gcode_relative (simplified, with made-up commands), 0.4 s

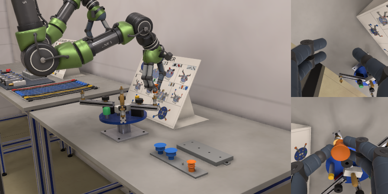R 521 -147 202, -1 -2 -100, -87 -50 1, 13, tips 0 -16 145, 12 14 147, -12 14 146. L 429 347 346, 0 0 -100, 81 -58 0, 40, tips 0 29 146, 12 -28 147, -12 -28 147. Base. Camera 76 -1347 490, 31 92 -25, 94 -33 -5

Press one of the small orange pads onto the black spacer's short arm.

T1 G91 G1 X0.4 Y3.5 Z-0.4 A0.0 B0.0 C0.0 S0.3
T2 G91 G1 X0.0 Y0.0 Z0.0 A0.0 B0.0 C0.0 S40.8
